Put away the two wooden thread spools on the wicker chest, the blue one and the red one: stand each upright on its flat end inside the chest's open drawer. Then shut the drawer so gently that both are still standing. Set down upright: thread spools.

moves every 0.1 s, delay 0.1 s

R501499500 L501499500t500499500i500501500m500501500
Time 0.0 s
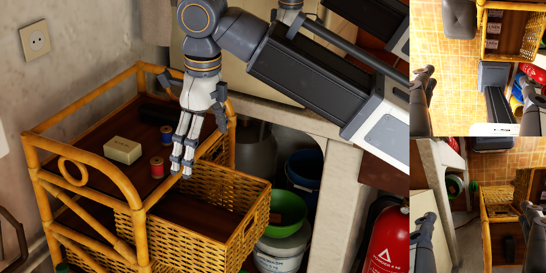C534 R553637532500600499451500413126t500425646i512574647m488574647e572584519 L501628426500600500550500587126t500575645i512426647m488426647e523576418

L499501506501502501500t500495500i500505500m500505500
L497504515501505503500t500494500i500506500m500506500
L495507526502508504500t500488500i500512500m500512500
R501498499 L492509534503511505500t500489500i500511500m500511500
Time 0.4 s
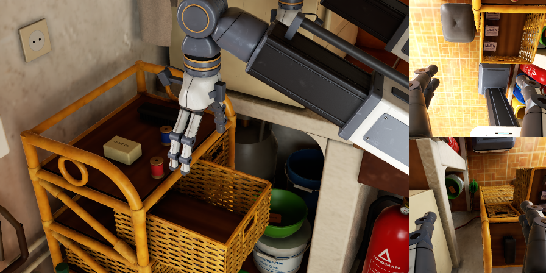C534 R553637532500600499451500413126t500425646i512574647m488574647e572584519 L499630430498600501554500584121t500569646i512432647m488432647e523577421

L490511542505513506500t500491500i500511500m500511500
L488514548506515507500t500494500i500511500m500511500
L487515552507516507500t500495500i500511500m500511500
L487515554508517507500t500495500i500511500m500511500
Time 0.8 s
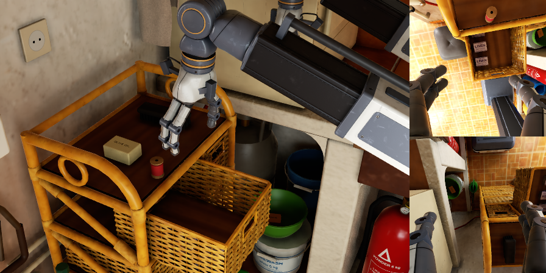C534 R553637532500600499451500413126t500425646i512574647m488574647e572584519 L494635449490599509570500572095t500558646i512446647m488446647e522582432

L487515554508517507500t500493500i500511500m500511500
L487516553508517506500t500492500i500511500m500511500
L486516553509517506500t500491500i500505500m500505500
L486517553509517505500t500491500i500505500m500505500
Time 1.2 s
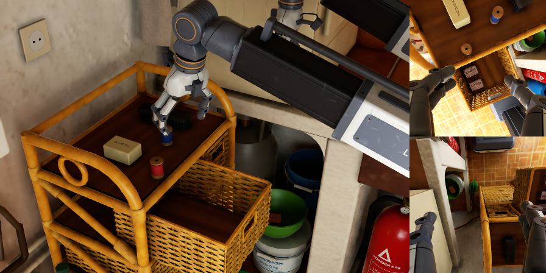C534 R553637532500600499451500413126t500425646i512574647m488574647e572584519 L488643473486596523585500552074t500550646i512459647m488459647e518589445

L486518550509515504500t500491500i500504500m500504500
L487519547508513503500t500492500
L490521539507511503500t500498499i500505499m500505499
L492522531505508502500t500489498i500512498m500512498
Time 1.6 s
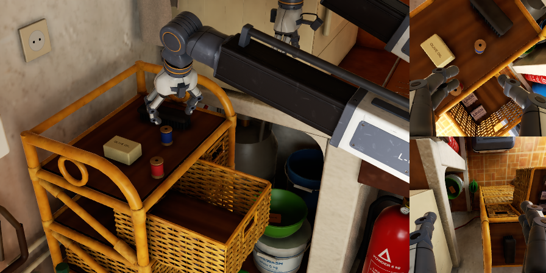C534 R553637532500600499451500413126t500425646i512574647m488574647e572584519 L482651494488592536594500533060t500540646i512463647m488463647e511597457

L494521522503505501500t500495499i500503499m500503499
L496519515502502501500t500499500i500497500m500497500
L499513507i500494501m500494501
L500504502
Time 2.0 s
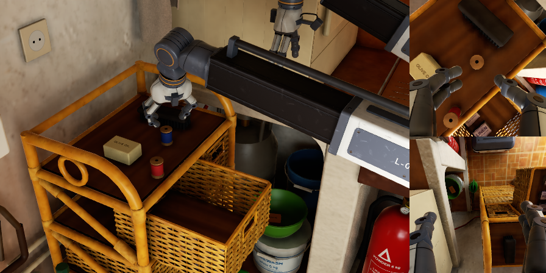C534 R552637532500600499451500413126t500425646i512574647m488574647e572584519 L479661503489591540596500527052t500535645i512467646m488467646e507606464

hold
L501499499
hold
hold
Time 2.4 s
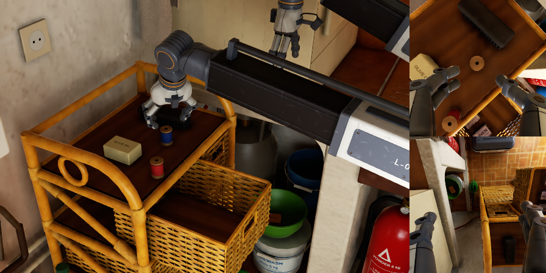C534 R553637532500600499451500413126t500425646i512574647m488574647e572584519 L479661504488591541596500527055t500537645i512465647m488465647e507608464

hold
L502497499
hold
L502497499
hold
L501498499
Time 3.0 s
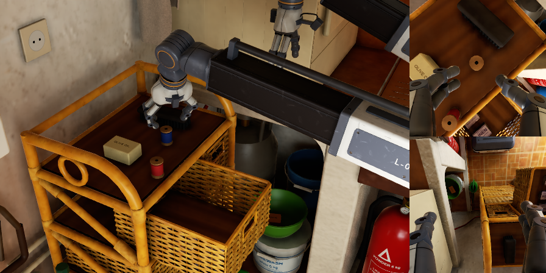C534 R553637532500600499451500413126t500425646i512574647m488574647e572584519 L480661504488591541596500527055t500537645i512465647m488465647e507607464

L500500500
L499507503
L498515507500501500500
L497521510
L497522511
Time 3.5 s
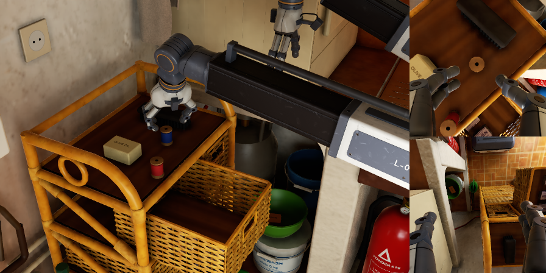C534 R553637532500600499451500413126t500425646i512574647m488574647e572584519 L479665505489591541596500527055t500537645i512465647m488465647e506610466

L499520509
L499515507
L500510504
L500505503
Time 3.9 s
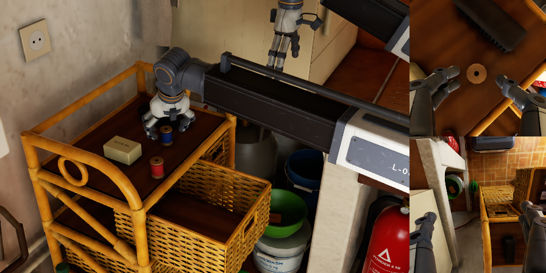C534 R553637532500600499451500413126t500425646i512574647m488574647e572584519 L478674509489591541596500526055t500537645i512465647m488465647e505618470

L500501501
hold
L501499499t500496500i500504500m500504500
Lt500488500i500512500m500512500
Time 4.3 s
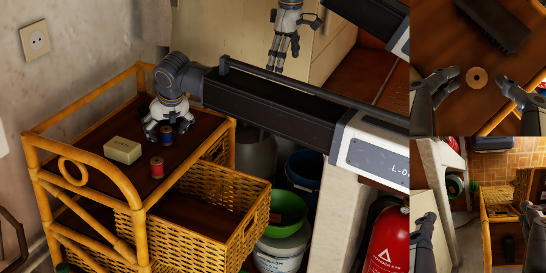C534 R553637532500600499451500413126t500425646i512574647m488574647e572584519 L477675510489591541596500526055t500537645i512465647m488465647e505620470

Li500512500m500512500
Lt500488500i500512500m500512500
Lt500488500i500512500m500512500
Lt500497499i500502499m500502499
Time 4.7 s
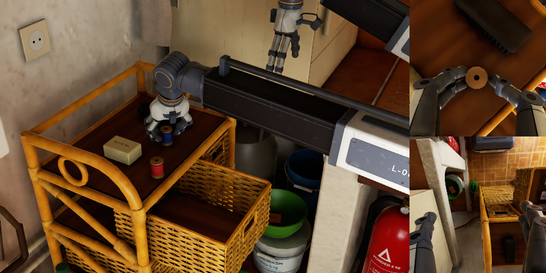C534 R553637532500600499451500413126t500425646i512574647m488574647e572584519 L477676510489591541596500526029t500523645i512477647m488478647e505620470

Lt500495498i500504498m500503498
Lt500492497i500507497m500504498
Lt500493498i500507498
Lt500493498m500505499
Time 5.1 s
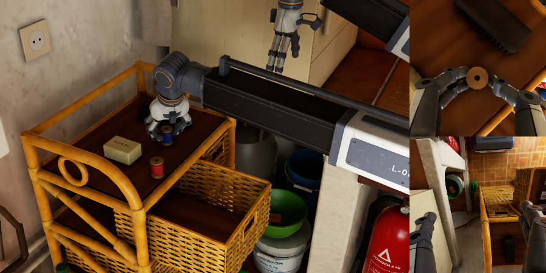C534 R553637532500600499451500413126t500425646i512574647m488574647e572584519 L477676510489591541596500526024t500521645i512479646m488480646e505620470

L501499500t500493498i500507498
hold
hold
hold
L501487499
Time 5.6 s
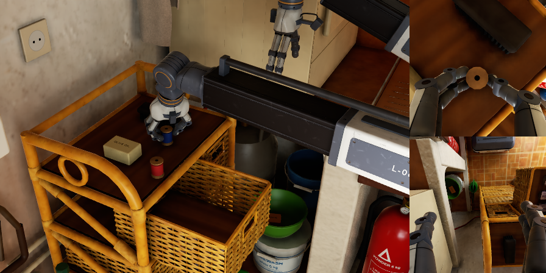C534 R553637532500600499451500413126t500425646i512574647m488574647e572584519 L477676510489591541596500526024t500521645i512479646m488481646e505620471

L502476498
L504470495500501500500
L508472491500503500500
L514479485500505500500
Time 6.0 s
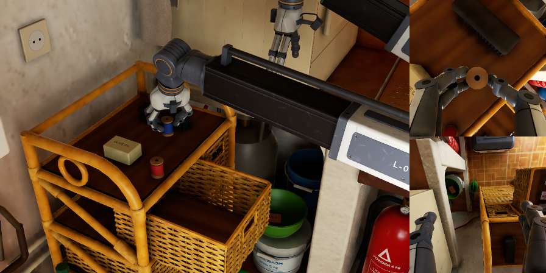C534 R553637532500600499451500413126t500425646i512574647m488574647e572584519 L478667509489591541597500525024t500521645i512479646m488481646e505613470

L522487478500507500500
L530493470500510500500
L536499464500513500500
L539503460500515500500
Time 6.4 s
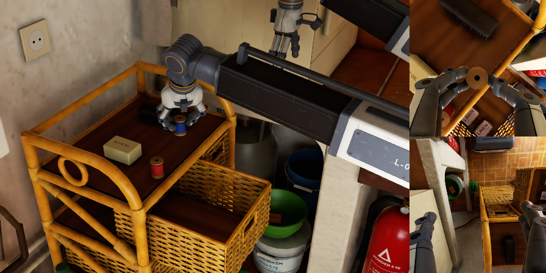C534 R553637532500600499451500413126t500425646i512574647m488574647e572584519 L489662499494591542599500513024t500521645i512479646m488481646e512608461

L540505458500515500500
L539508461500514499500
L534513466499512499500
L526521476499509499500
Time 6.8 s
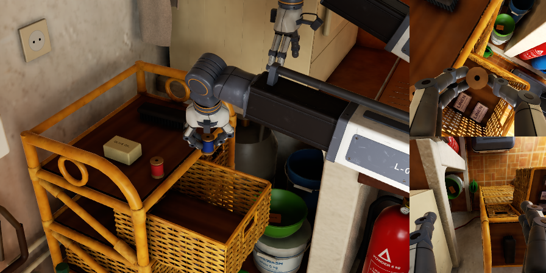C534 R553637532500600499451500413126t500425646i512574647m488574647e572584519 L505665482503590543600500493024t500521645i512479646m488481646e524611445

L519528485500506500500
L512537493500504500500
L508543498
L505542501
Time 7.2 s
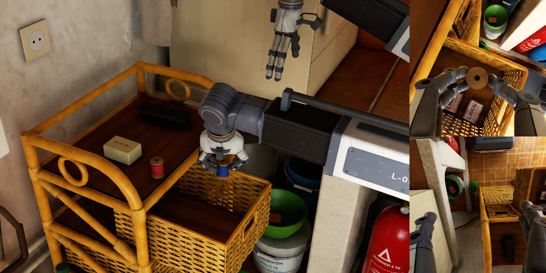C534 R553637532500600499451500413126t500425646i512574647m488574647e572584519 L513679477506590542599500484024t500521645i512479646m488481646e530621438

L504537502
L502529502
L502522501
L501512500
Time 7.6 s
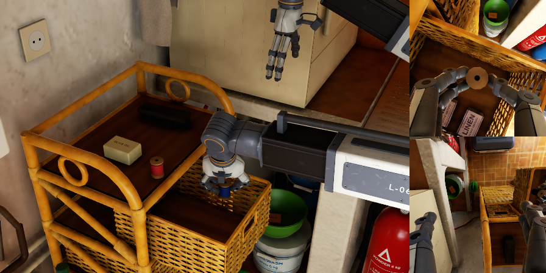C534 R553637532500600499451500413126t500425646i512574647m488574647e572584519 L514695478507590542599500484024t500521645i512479646m488481646e531635439

hold
hold
L501498500
hold
hold
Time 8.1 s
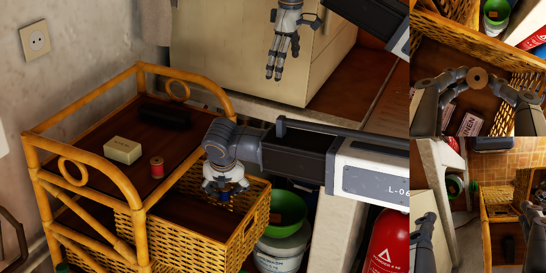C534 R553637532500600499451500413126t500425646i512574647m488574647e572584519 L514697478507591542599500484024t500521645i512479646m488481646e531638440

L501509500500501500500
L501521501
L502529501
L502530501
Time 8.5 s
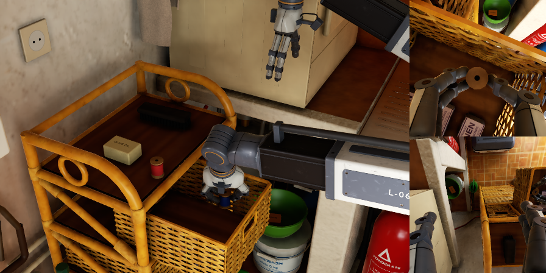C534 R553637532500600499451500413126t500425646i512574647m488574647e572584519 L514703478507591542599500483024t500521645i512479646m488481646e531641440

L501527501
L501522500
L501515500
L501510500
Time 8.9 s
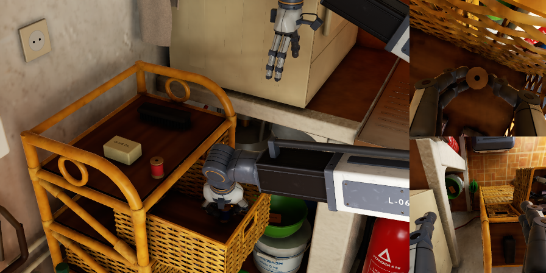C534 R553637532500600499451500413126t500425646i512574647m488574647e572584519 L514714479507591542599500483024t500521645i512479646m488481646e531651441

L501507500
L501505499t500494498i500506499m500503500
L501503499t500498500i500502500m500501500
Lt500501500i500499500m500499500
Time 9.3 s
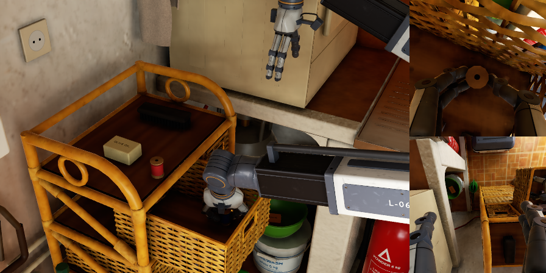C534 R553637532500600499451500413126t500425646i512574647m488574647e572584519 L514717479507591542599500483024t500520645i512478646m488481646e531654441

Lt500503500i500498500m500497500
Lt500504500i500497500m500495500
Lt500505500i500496500m500495500
Lt500508500i500493500m500491500
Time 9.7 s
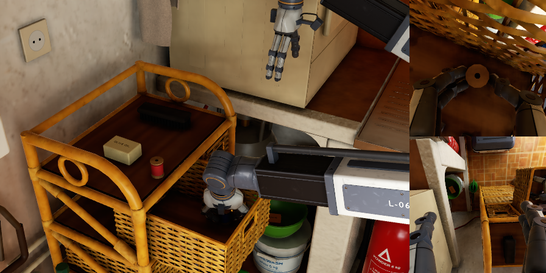C534 R553637532500600499451500413126t500425646i512574647m488574647e572584519 L514718479507591542599500483030t500524645i512476647m488478646e531655441

Lt500507500
hold
Lm500497500
hold
hold
